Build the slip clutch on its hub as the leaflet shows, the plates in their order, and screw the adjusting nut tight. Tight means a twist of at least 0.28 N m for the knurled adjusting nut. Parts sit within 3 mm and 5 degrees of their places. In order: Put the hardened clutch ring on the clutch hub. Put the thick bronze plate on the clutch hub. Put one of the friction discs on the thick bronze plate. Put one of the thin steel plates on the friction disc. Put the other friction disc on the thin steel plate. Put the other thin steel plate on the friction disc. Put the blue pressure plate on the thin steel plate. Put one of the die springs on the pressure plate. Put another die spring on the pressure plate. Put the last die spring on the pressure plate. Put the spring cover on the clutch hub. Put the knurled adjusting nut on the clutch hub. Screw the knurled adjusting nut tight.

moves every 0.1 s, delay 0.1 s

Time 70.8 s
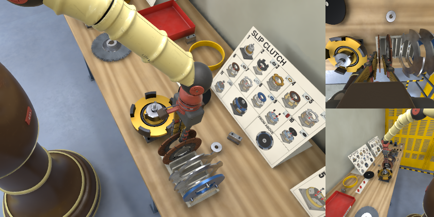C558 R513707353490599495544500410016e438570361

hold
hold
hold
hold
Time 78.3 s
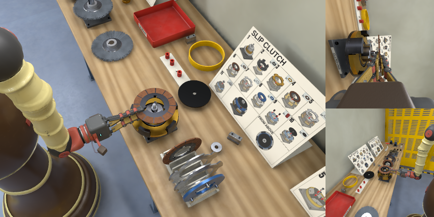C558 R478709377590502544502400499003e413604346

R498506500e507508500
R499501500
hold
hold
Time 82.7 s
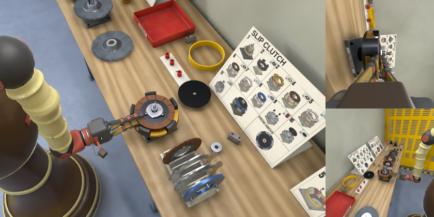C558 R477718378591505542505400501004e415611347

hold
R499498500
R498499499
R496497498
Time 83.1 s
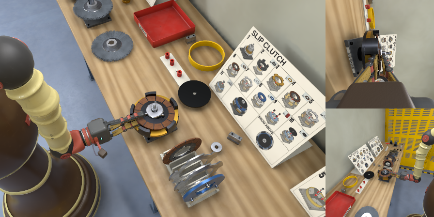C558 R477718378591504542504400501010e415611347

R493497497
R492497497
R491498496
R492498497
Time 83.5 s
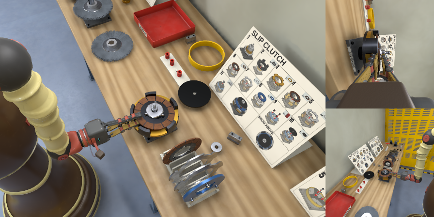C558 R474718376591504542504400501010e414611345

R492499497
R492499497
R491499497
R491499497
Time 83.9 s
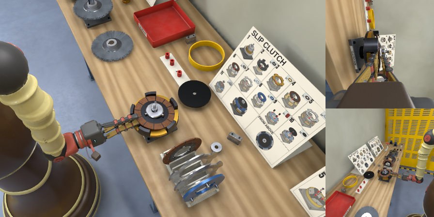C558 R471718375591504542504400501010e413611343

R491499497
R492499496
R492498496
R492498496e503502493
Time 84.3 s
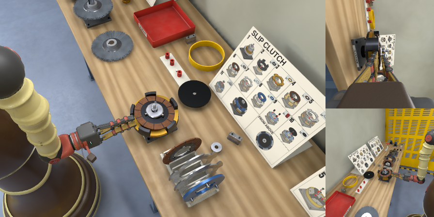C558 R468718373591504542504400501010e412612341

R492498496
R493499496e505503493
R494499498
R496499498
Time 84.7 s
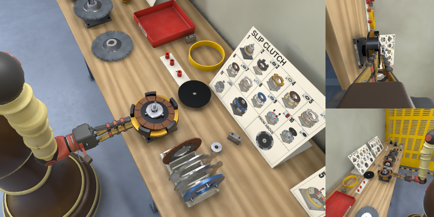C558 R465718372591504542504400501010e413612337

hold
hold
hold
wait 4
R499495501499500502500
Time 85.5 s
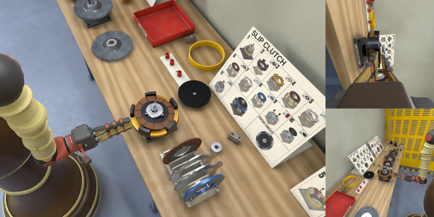C558 R465718371591504542504400501010e412612337

R500492501498500504500
R501488500496499507500
R502485500495498510500
R504484501494498512500
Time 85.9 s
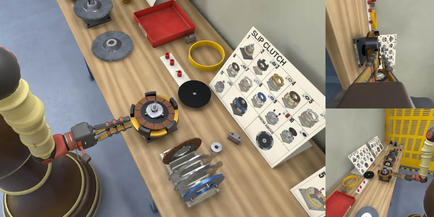C558 R465715371590513542512401505010e412600337

R505486503493499513500
R507488505493499513500
R510490507493499513500
R512492507493499513500
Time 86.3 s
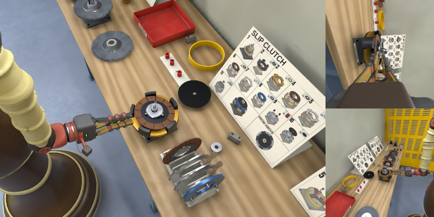C558 R468710372585531542528405513010e412585341

R513494507493499513500
R512498506494500512500
R511501506495500510500
R509502505496499507500
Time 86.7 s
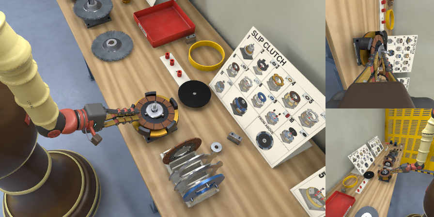C558 R473709375578550538545414522010e412570350

R507502503497499505500
R503500502
hold
hold
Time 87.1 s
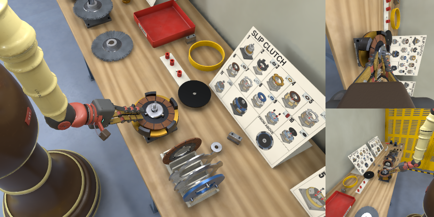C558 R477710377573558537552418526010e413567353

hold
hold
R499500500
R500501500
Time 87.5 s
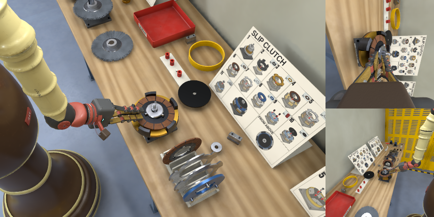C558 R476710377573558537552418526010e413567353

R499502500
R499502499
R498503499
R499503500
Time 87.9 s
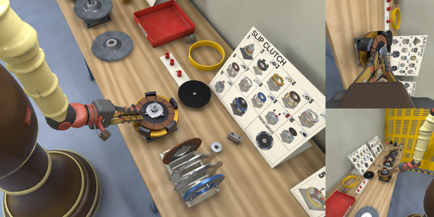C558 R477711377573558537552418526010e413568353

R499503500
R499503500
R498504500
R499504500
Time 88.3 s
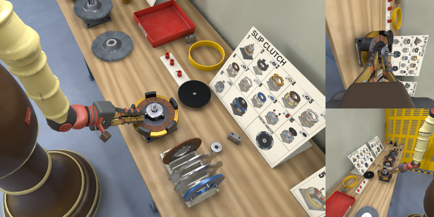C558 R477713377573558537552418526010e414570353

R499503500
R499503500
R499504499
R499504499
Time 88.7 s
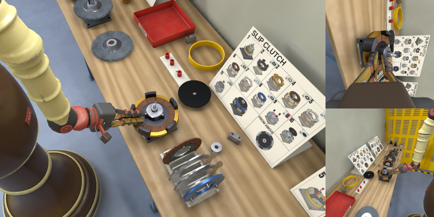C558 R476716377573558537552418526010e415573352

R500503499
R500501499
R499500500
R498500500
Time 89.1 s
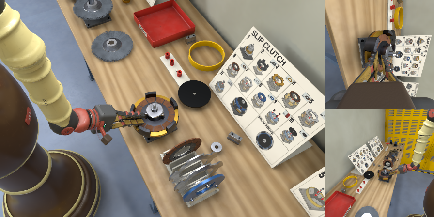C558 R477718377573558537552418526010e416574352

hold
hold
hold
R497491500500502501504
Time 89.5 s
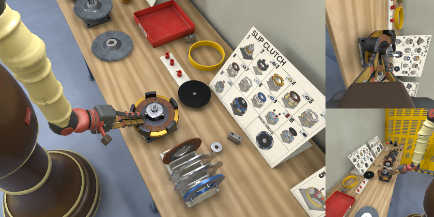C558 R476718377573558537552418526010e416574352

R496481499499505501500
R497469496499508501500
R497467495499509502500
R499477496500506501500e499478507
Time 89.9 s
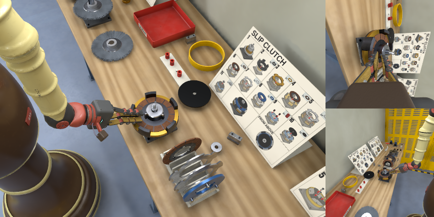C558 R475711376574559531554419523010e412567355

R500491498500502500500e516492501
Re524500498
Re523502498
hold
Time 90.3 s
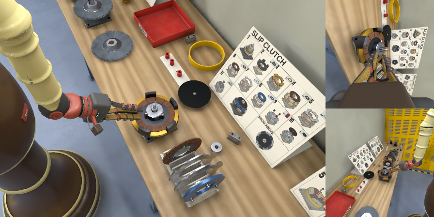C558 R476706375575560527557420520014e418560356

hold
hold
hold
hold
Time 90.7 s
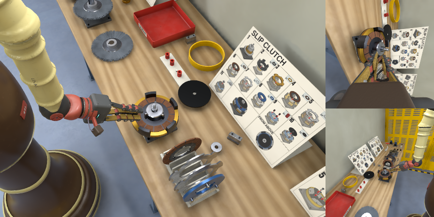C558 R475706375575560527556420520014e418560356

hold
R500499500
hold
hold
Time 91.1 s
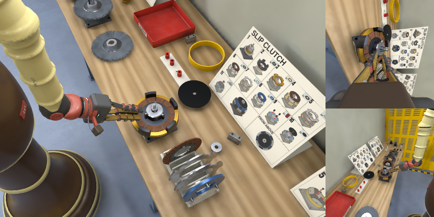C558 R476706375575560527556420520014e418560356

hold
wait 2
R499496499500501500505
R500486496500506502500
R501475493499511504500
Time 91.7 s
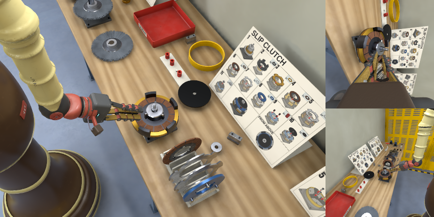C558 R475704374575561525558421518014e417558357

R504471490498514505500
R507474489499514505505
R511478487499514505496
R515479484499515506500
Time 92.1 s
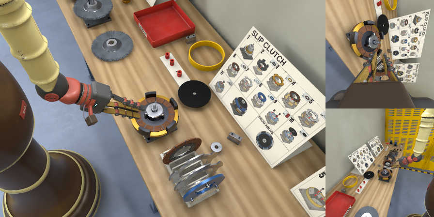C558 R478693369574567508566425507019e411544363

R516478482499514507500
R516477480499512508507
R519474474500510509500
R522473467500508510500
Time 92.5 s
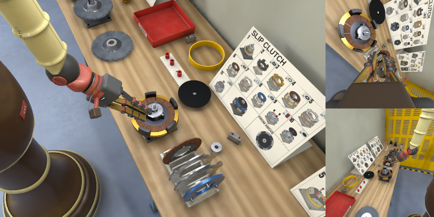C558 R485686363568574497573432496016e408536365

R525477465500507511500
R524485468501506512500
R522492475501505512500
R518496481501505512500
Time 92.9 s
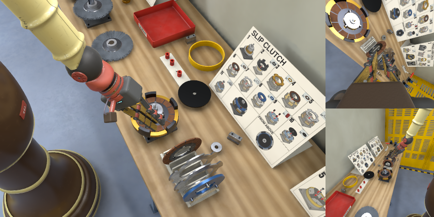C558 R496678348552585492584447487016e407529359

R515497492503503510500
R511498498503501507500
R506499494500502505500e509507498
R503500489499503505500
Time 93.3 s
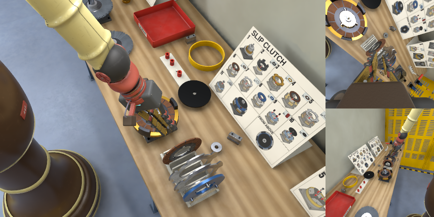C558 R502678345542591494589458483016e414528357

R503499489499503506500
R509496492500503506500
R513500493501503510500
R517500491502505512500e520520496
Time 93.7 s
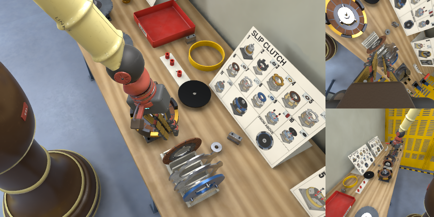C558 R505678341531595492592468479016e418532356

R517499490503509510500
R514500490503512507500
R514498490502513504500
R512500491502514503500
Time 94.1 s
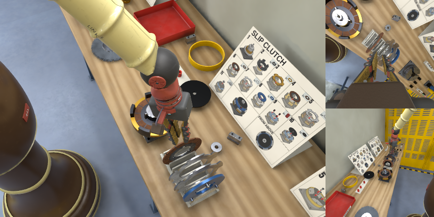C558 R512679337519598493592480465016e422537354

R513500492502515503500
R513501493503515503500
R512502493503515503500
R511502493502515503500
